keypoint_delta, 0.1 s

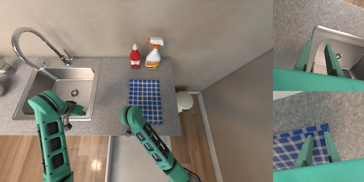R -28 691 59, -2 100 0, -100 -2 -3, 29. L -324 596 87, 0 100 0, -100 0 0, 34. Base. Head 0 69. Camera 855, 0 93 36, 100 0 0

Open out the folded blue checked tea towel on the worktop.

R503503500492500500510500500 L500500500500500500500500500 B500500500
